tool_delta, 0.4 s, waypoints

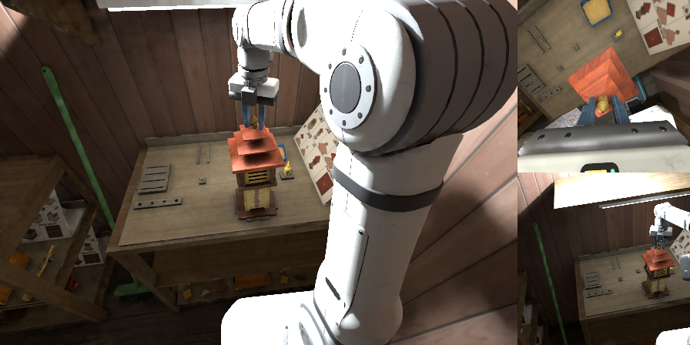R -12 348 514, -1 100 0, 95 1 -30, 29. Head -6 46. Camera 722, 0 72 69, 100 0 0

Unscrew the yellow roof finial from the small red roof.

R500500500500500500495 E500497
